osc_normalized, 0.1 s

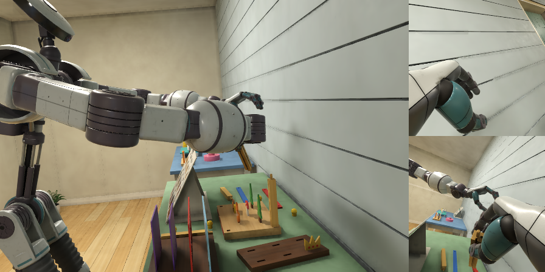R 728 -4 1078, -11 70 -70, 28 70 66, 19, tips 22 37 153, 30 77 155, 5 76 154. L 837 223 1177, 53 -60 -60, -55 29 -78, 50, tips 21 -23 153, 29 -93 155, 6 -93 155. Base. Camera 555 -1224 1252, 4 99 -11, 100 -5 -9

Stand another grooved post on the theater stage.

[0.000, 0.000, 0.000, 0.000, 0.000, 0.000, 0.94, 0.000, 0.000, 0.000, 0.000, 0.000, 0.000, 0.000, 0.000, 0.000, -0.016, -0.026, -0.005, 0.025, -0.034, -0.060, 0.16, 0.000, 0.000, 0.000, 0.000, 0.000, 0.000, 0.000, 0.000, 0.000, 0.000, 0.000, 0.000]
